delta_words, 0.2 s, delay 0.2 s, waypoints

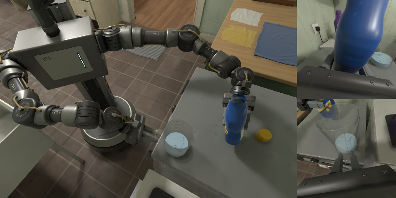R -17 644 249, 78 61 -12, -16 0 -99, 22. L 292 584 267, -34 20 -92, -88 27 38, 61. Camera 721, -6 82 56, 100 7 0

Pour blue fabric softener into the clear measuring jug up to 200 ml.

R left 2 close 21 L right 17 down 28 away 25 tipaway 7 cw 4 tipleft 13 close 10
